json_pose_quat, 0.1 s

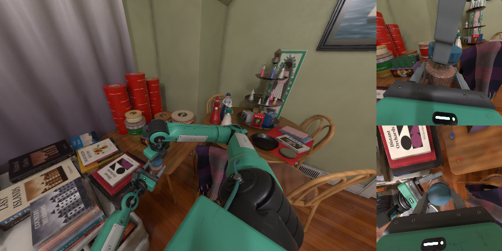R 483 -339 266, 30 -7 -95, 0 -100 7, 56. L 504 -355 206, 22 -97 -1, -94 -21 -28, 65. Camera 107 -76 722, 50 -70 -52, -81 -58 0
{"right": {"position": [0.483, -0.339, 0.266], "rotation": [0.034, 0.988, 0.006, 0.150], "gripper": 0.056}, "left": {"position": [0.504, -0.355, 0.206], "rotation": [0.356, 0.486, -0.518, 0.608], "gripper": 0.065}}

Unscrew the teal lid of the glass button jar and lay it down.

{"right": {"position": [0.481, -0.338, 0.267], "rotation": [0.064, 0.960, 0.236, 0.136], "gripper": 0.046}, "left": {"position": [0.505, -0.353, 0.206], "rotation": [0.358, 0.484, -0.515, 0.610], "gripper": 0.055}}
